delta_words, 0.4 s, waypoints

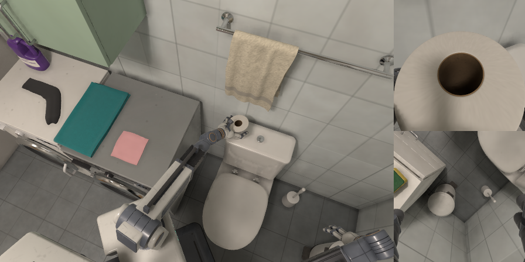R 481 1067 45, 0 100 0, -38 0 92, 126, tips 0 -75 146, 12 74 147, -12 74 147. L 186 1298 658, 68 50 53, 62 0 -79, 88, tips 0 55 146, 12 -50 148, -12 -52 147. Camera 2214, -3 90 44, 100 3 0

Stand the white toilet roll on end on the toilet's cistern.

R left 1 tipaway 0 L right 42 down 29 away 8 tipaway 0 close 15t500486501i500501501m500524498
